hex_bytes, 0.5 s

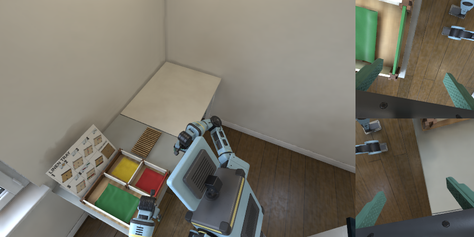R 85 1220 685, 0 100 0, -91 0 41, 110. L -113 1219 288, 0 100 0, 91 0 -42, 110. Base. Camera 2191, 3 77 64, 100 -4 0

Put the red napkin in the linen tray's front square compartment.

done
